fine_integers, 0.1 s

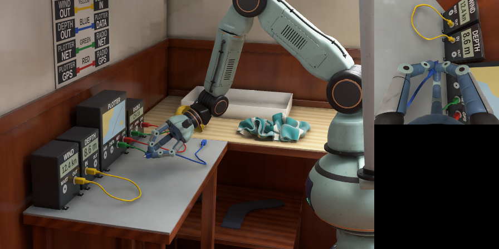R 535 61 903, 60 62 -51, 80 -42 43, 6, tips 0 -14 145, 4 2 141, -12 8 145. Base. Camera 15 1644 1487, 24 -93 -29, -97 -26 2
53497,6053,90300,-20621,-16037,-14768,599,0,-1413,14503,386,197,14083,-1224,781,14517,0,0,0

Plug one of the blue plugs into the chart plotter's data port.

55948,4249,90147,-22299,-14578,-15537,0,-100,440,13401,-716,-453,13282,878,-1169,12717,-2,-2,-1
